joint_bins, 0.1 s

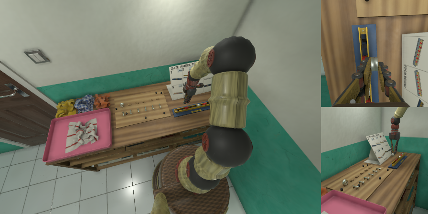R joints 19 13 36 96 1 35 -109, 530 -163 125, 1 1 -100, 100 0 1, 16. Torso joints 255. Base. Camera 44 172 932, 50 -13 -85, -25 -97 0

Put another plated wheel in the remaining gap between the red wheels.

134 128 128 128 128 127 122 15 128 128 128 128
